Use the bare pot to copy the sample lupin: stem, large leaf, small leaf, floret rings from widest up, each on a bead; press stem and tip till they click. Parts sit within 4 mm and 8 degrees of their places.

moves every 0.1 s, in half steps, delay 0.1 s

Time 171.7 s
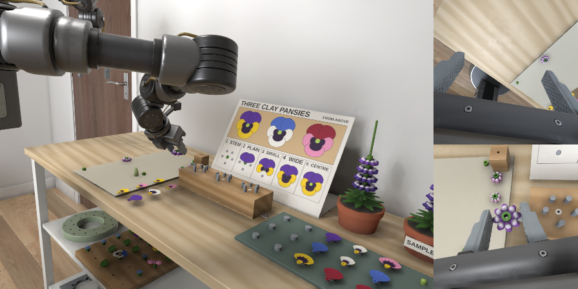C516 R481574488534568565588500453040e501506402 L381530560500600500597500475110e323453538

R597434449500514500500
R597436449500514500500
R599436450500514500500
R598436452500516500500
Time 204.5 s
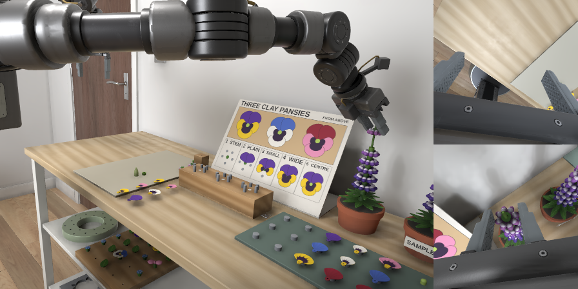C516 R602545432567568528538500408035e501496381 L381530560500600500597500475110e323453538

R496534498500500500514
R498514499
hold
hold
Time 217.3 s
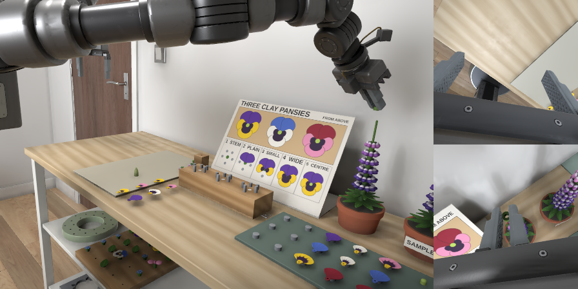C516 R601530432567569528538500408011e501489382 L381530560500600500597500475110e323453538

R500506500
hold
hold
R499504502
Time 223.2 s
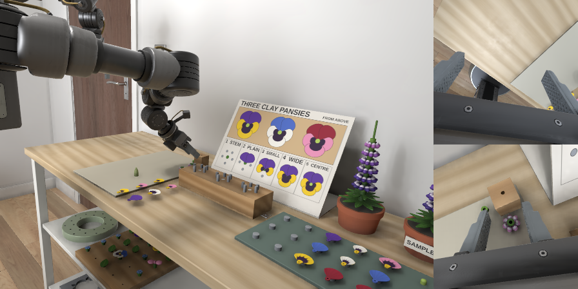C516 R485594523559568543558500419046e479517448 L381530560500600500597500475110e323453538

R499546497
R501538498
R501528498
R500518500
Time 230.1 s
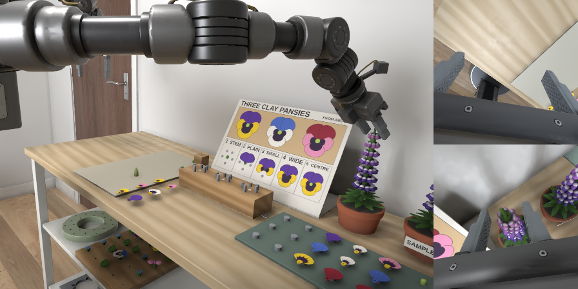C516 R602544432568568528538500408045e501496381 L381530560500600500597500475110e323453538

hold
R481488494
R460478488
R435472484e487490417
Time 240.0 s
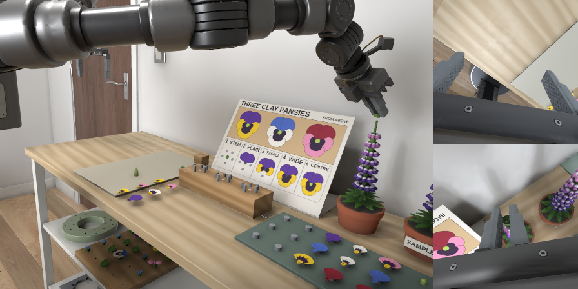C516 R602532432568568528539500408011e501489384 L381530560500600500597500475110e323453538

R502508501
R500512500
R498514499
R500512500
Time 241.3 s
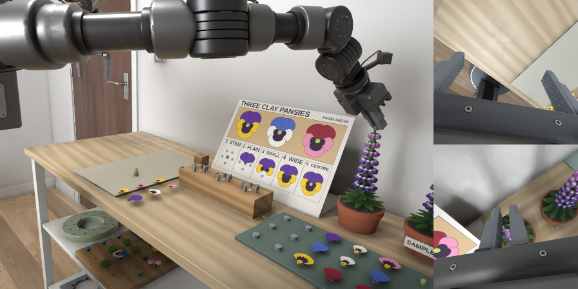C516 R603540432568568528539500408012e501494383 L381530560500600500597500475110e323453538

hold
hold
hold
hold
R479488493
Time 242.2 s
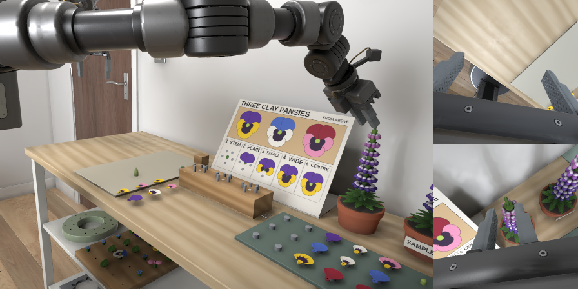C516 R591537430568568528539500408025e499493369 L381530560500600500597500475110e323453538

R398520548499488502503e493512460
R399536571499484502500e495516481
R402544580499482502505e502510501
R405548582502482501500e506510511
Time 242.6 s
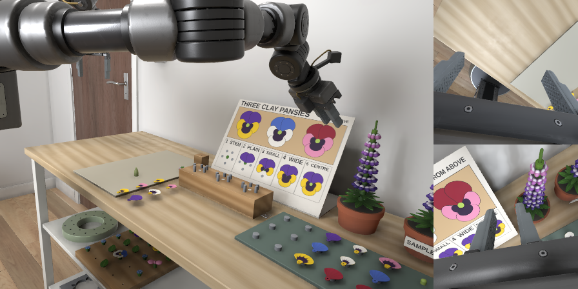C516 R570543444565568535548499412031e498495364 L381530560500600500597500475110e323453538

R408548581502484501504
R411550578500486500500
R410550580499486502503
R408550576499488502500
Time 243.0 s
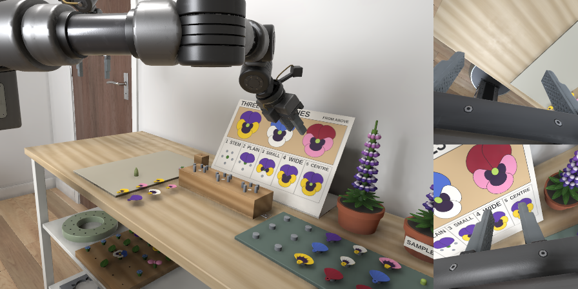C516 R553553459561568541556500417038e500497369 L381530560500600500597500475110e323453538

R404546570500488500503
R397542565500490500500e507506551
R397536561500490500500e508500558
R394536562500492500500e506502570
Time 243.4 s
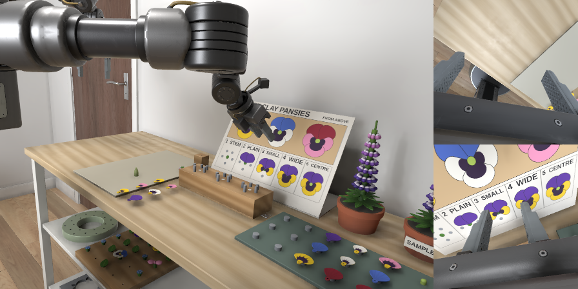C516 R536560470559568544560500420041e501498378 L381530560500600500597500475110e323453538

R394536562500492500500e504508578
R392538566499492502500e501510591
R393540564499494502500e496508604
R396540563500496500500e489510615
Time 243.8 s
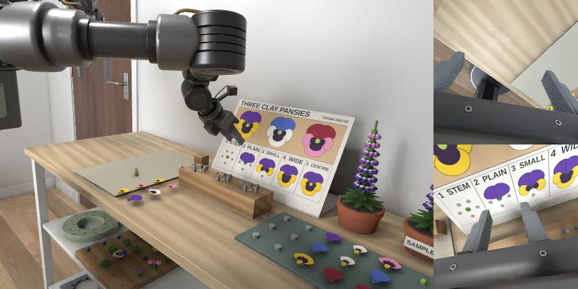C516 R515567482556568547564500423041e501500395 L381530560500600500597500475110e323453538

R394544562500496500500e480514622
R398546562e471520627
R402548563e461524631
R405554567e448520636
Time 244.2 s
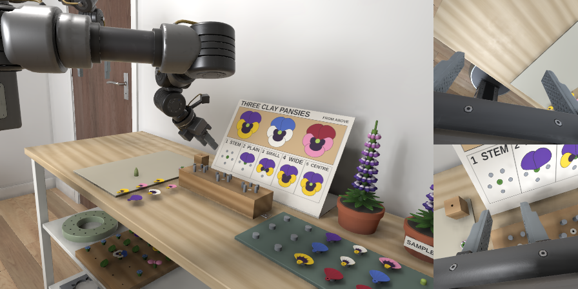C516 R496576494555568548566500424041e496503419 L381530560500600500597500475110e323453538

R407560567e435506642
R416564567e427506630
R428566563e431526603
R456562549e452538562
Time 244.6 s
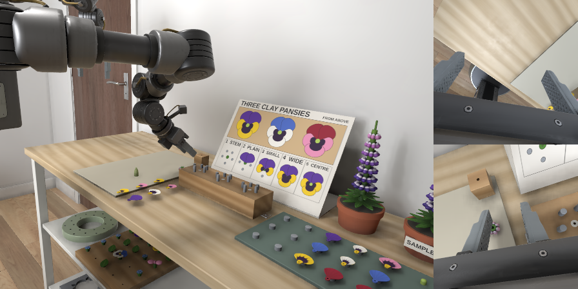C516 R480588507556568548565500424041e484506443 L380530560500600500597500475110e323453538

R480552533e477546525
R496530516
hold
R499500502
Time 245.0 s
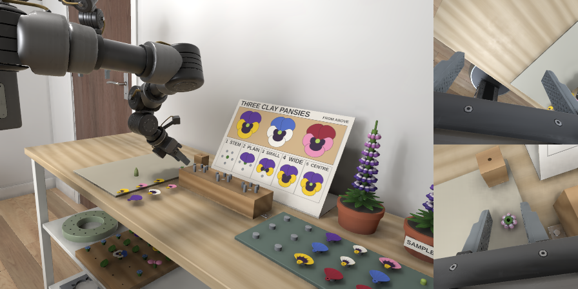C516 R477595512555568548565500424041e480512447 L381530560500600500597500475110e323453538

hold
hold
R502512501
R502522501
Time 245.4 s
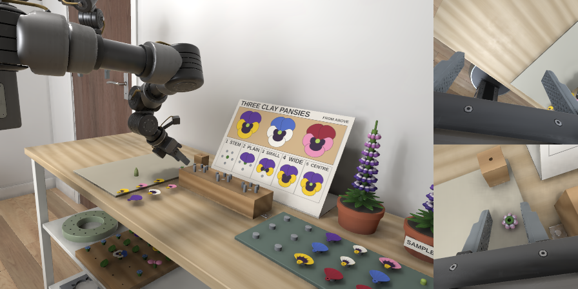C516 R477595512555568548565500424041e480513447 L381530560500600500597500475110e323453538

R500528500
R500524500
R500518500
R500512500
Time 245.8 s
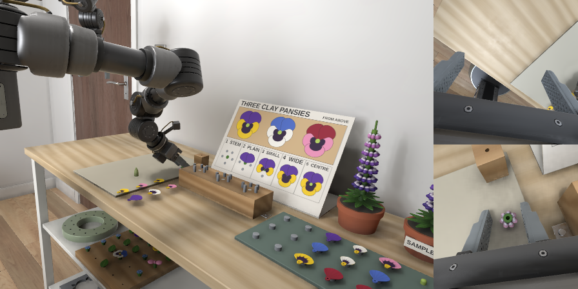C516 R477600512555568548565500424041e480516447 L381530560500600500597500475110e323453538

hold
hold
hold
R500500500500500500478
hold
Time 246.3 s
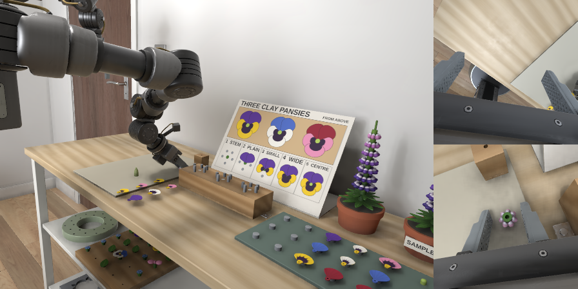C516 R477601512555568548565500424041e480516447 L381530560500600500597500475110e323453538

hold
hold
hold
hold
R501488498
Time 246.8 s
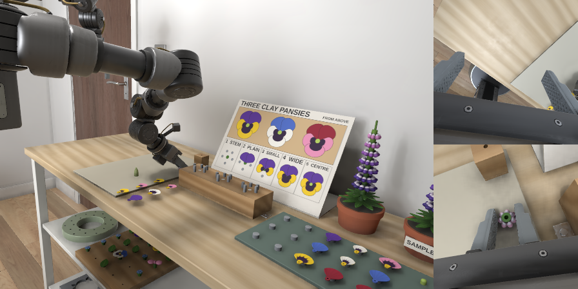C516 R477601512555568548565500424026e480516447 L381530560500600500597500475110e323453538

R502468496
R515444489
R538428477
R563422463500498500500
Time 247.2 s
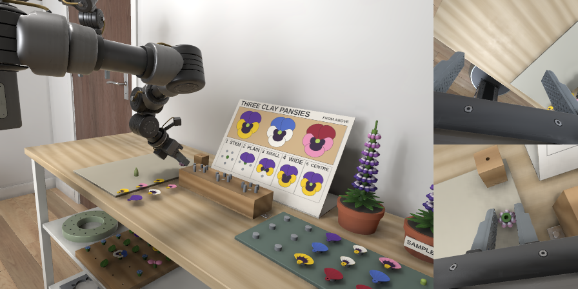C516 R481590509555568548566500425026e483511443 L380530560500600500597500475110e323453538

R579424455500494500500
R588430450500494500500e561444391
R591434449500494500500e555450384
R591438447e543456381
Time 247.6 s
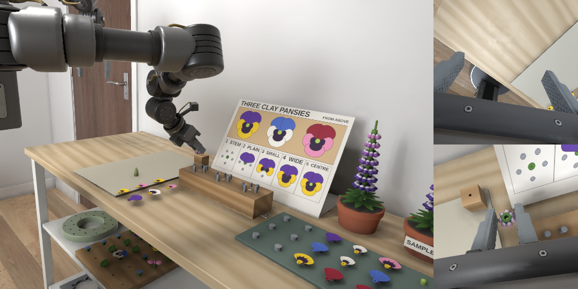C516 R498577500554568550568499427026e494500424 L381530560500600500597500475110e323453538

R594440446500496500500e537464379
R595442444502498501500
R597444445
R596446442
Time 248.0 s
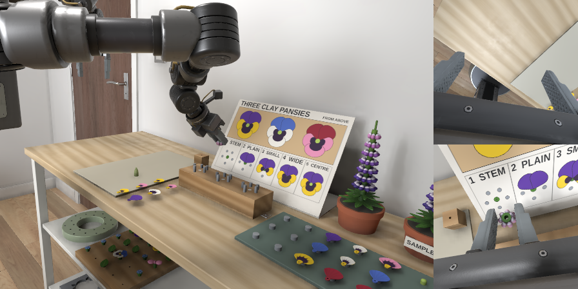C516 R514567490553568551569500428026e500494401 L381530560500600500597500475110e323453538

R594448442500502500500
R594448442500504500500
R597448445500506500500e498482432
R597448445500508500500
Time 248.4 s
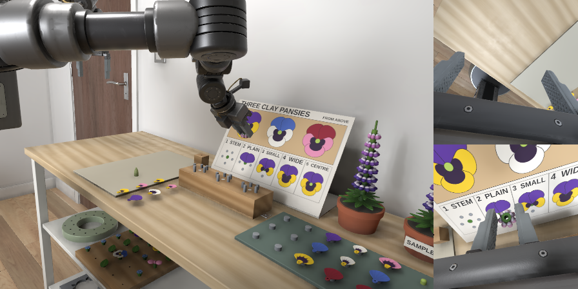C516 R532558479554568550568500426026e501492385 L381530560500600500597500475110e323453538

R593446443501510498500
R590446440500510500500
R591448438500512500500
R591448438500512500500
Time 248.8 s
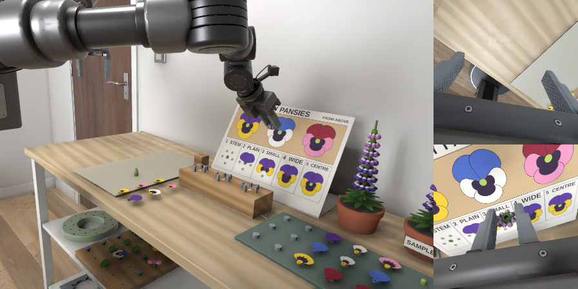C516 R552546467557568546562501422026e500490375 L381530560500600500597500475110e323453538

R591448438499514497500
R591448438499516497500
R592448436500518500500e496480494
R591448432500520500500
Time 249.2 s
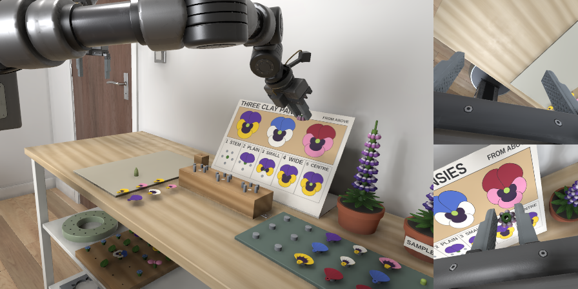C516 R568538456561568540555500416026e499488372 L381530560500600500597500475110e323453538

R595448429500520500500
R595452429498522499500
R598458430500522500500
R594470435499520497500
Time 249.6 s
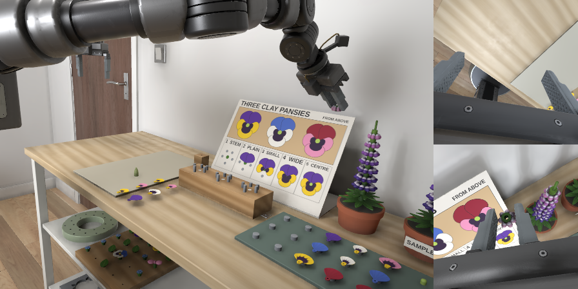C516 R586528442565569532543500410026e499485375 L381530560500600500597500475110e323453538

R588486439
R569504453
R548524468
R525528487
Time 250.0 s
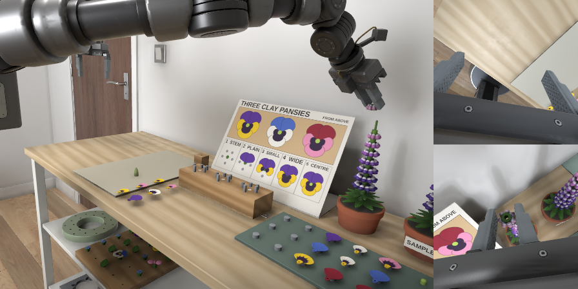C516 R601529432567568528539500408026e500485382 L381530560500600500597500475110e323453538

R509520495500500500500
hold
hold
hold
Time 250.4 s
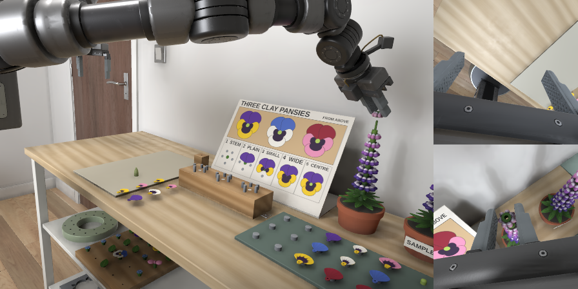C516 R601531432568568528539500408026e500486383 L381530560500600500597500475110e323453538

R500504500
R503510499
R503518499
R500518500
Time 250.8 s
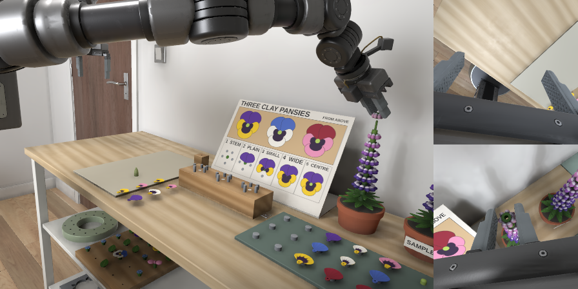C516 R602533432567568528539500408026e500487383 L381530560500600500597500475110e323453538

R498512499
R498506499
hold
hold
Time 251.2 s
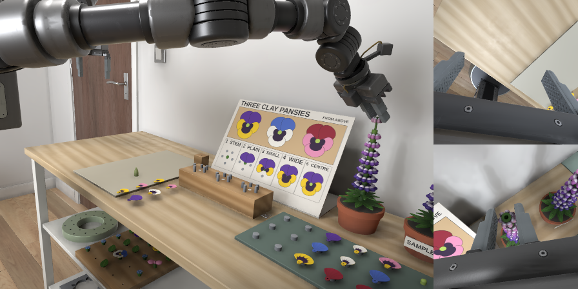C516 R602534432568568528539500408026e501488382 L381530560500600500597500475110e323453538

hold
R500508500
R501516503
R501520503
R500516500500500500515
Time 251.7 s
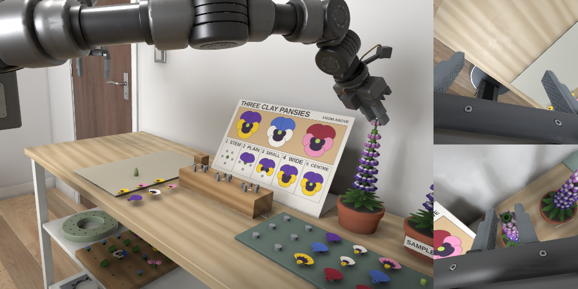C516 R602537432567568528539500408026e501489383 L381530560500600500597500475110e323453538

R500510500500500500514
R500504500
hold
hold
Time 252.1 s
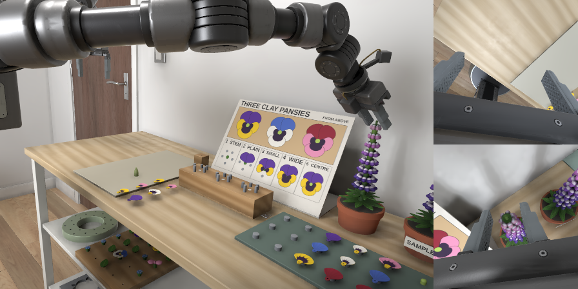C516 R602538432567568528539500408040e501490383 L381530560500600500597500475110e323453538

hold
R480488492
R459478485
R433472483
R417478491500498500500e483496415
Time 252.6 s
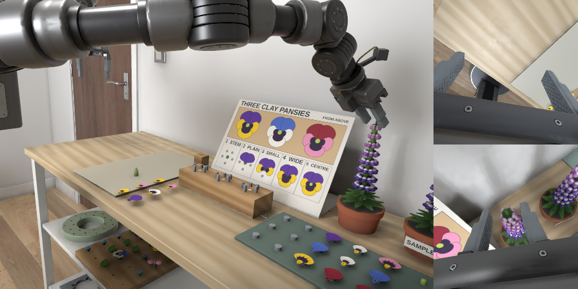C516 R597536431568568528539500408040e500489373 L381530560499600500597500475110e323453538

R402498511500492500500e483506421
R393520533500484500500e487514438
R389538549499476502500
R392544557499472502500
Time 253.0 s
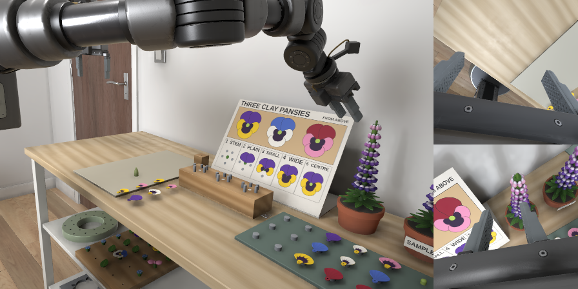C516 R578536434566568532544499410040e497491360 L381530560500600500597500475110e323453538

R397546559501472503500
R400546562501472503500
R399550566501470503500
R400552569500470500500
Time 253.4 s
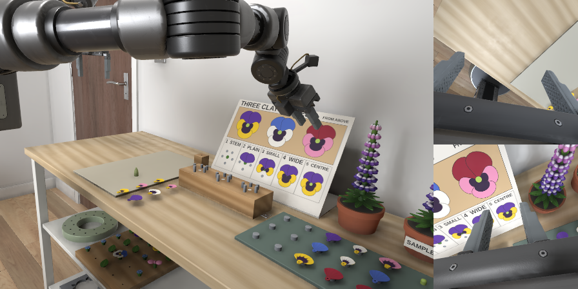C516 R559544445559568544560500420040e496495357 L381530560500600500597500475110e323453538

R402554570500470500500
R401554571500470500504e508502523
R402552570499470502500
R399548566501470503500
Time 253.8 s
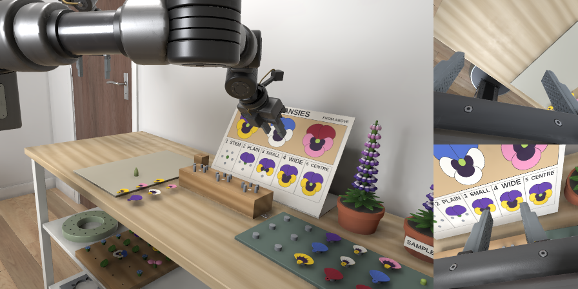C516 R540555458550568554574499433044e498496360 L381530560500600500597500475110e323453538

R393548559501472503497
R390544552500472500500
R384538545500472500500e506508528
R382534540500470500500e508506532
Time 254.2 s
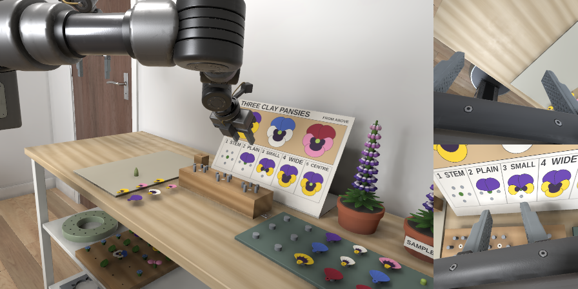C516 R517564470537568563586500450041e499498366 L381530560500600500597500475110e323453538

R379530536500472500500e507506535
R379530536500472500500e508510542
R380528532502472501500e508508544
R381526531501472503500e506510548
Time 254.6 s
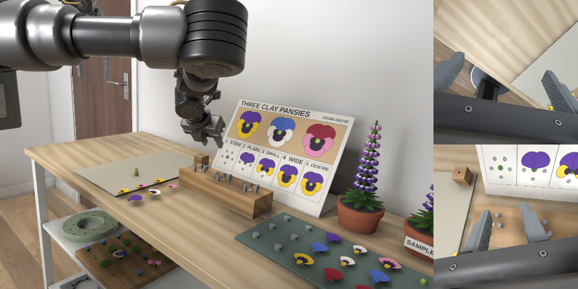C516 R497569476527568568593499464041e501499374 L381530560500600500597500475110e323453538

R379526530499472502500e504514558
R375526530500472500500e506520568
R376528527500472500500e503522571
R378530527500472500500e499528575
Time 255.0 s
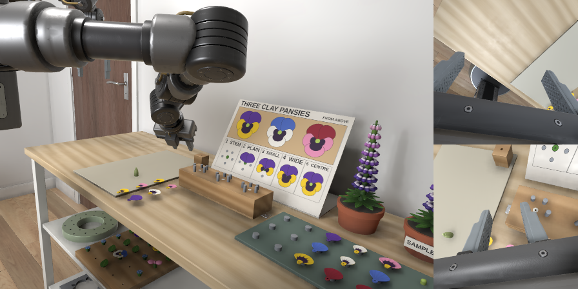C516 R470575483512568572599500484041e502502387 L381530560500600500597500475110e323453538

R381534526500472500500e496538576
R382540529500474500500e490544587
R389548532501482503500e484554591
R405552536
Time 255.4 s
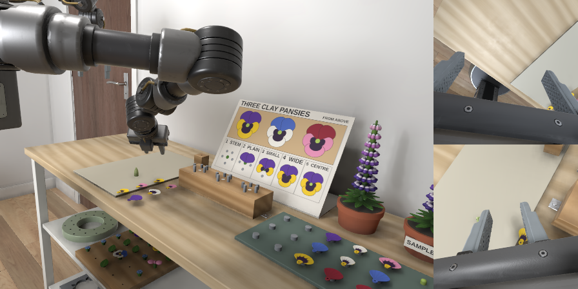C516 R450582487501568573600499499041e500510403 L381530560500600500597500475110e323453538

R434552533500498500500
R463546526
R488528514
hold
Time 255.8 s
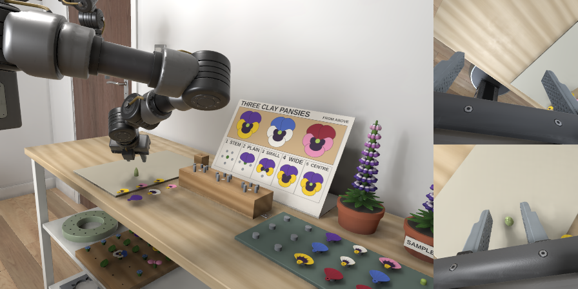C516 R439592494499569573600500501041e496520414 L381530560500600500597500475110e323453538

hold
hold
hold
R500516500
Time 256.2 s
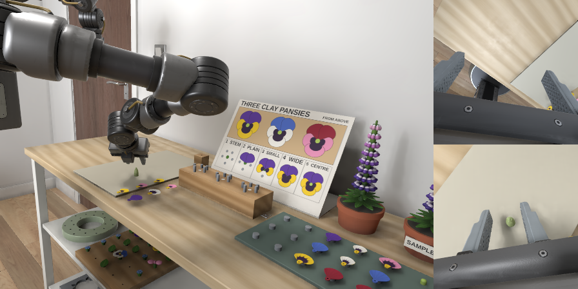C516 R439592494499568573600500501041e496520414 L381530560500600500597500475110e323453538

R502534501
R502544501
R502536501
R500526500
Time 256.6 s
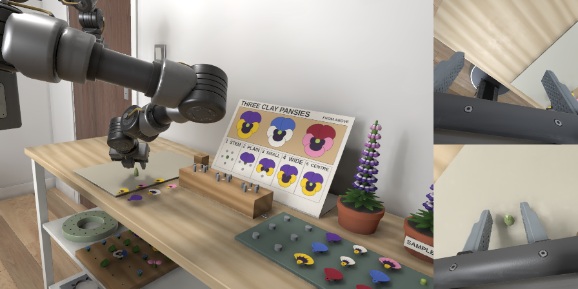C516 R439599494499568573600500501041e495527412 L381530560500600500597500475110e323453538

R500516500
hold
R500502500
hold
